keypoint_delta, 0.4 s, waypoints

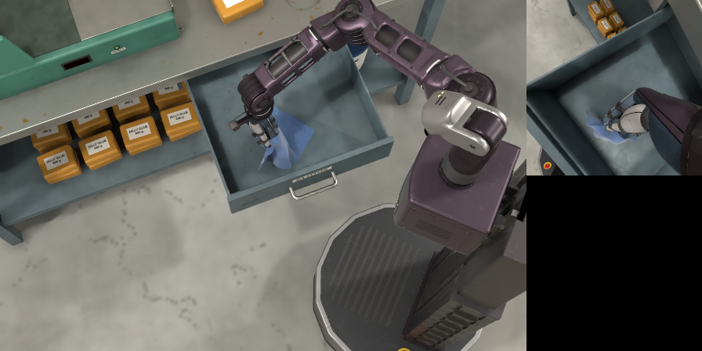R -46 1749 643, 38 73 -56, -42 68 61, 0, tips 12 36 105, 22 44 106, 2 45 107, -11 38 102, -23 40 92. Camera 2571, -3 95 31, 100 3 0

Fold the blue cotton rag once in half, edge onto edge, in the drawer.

R502502498504492495501499499t503523491i495487495m501492496r500501500l500500500
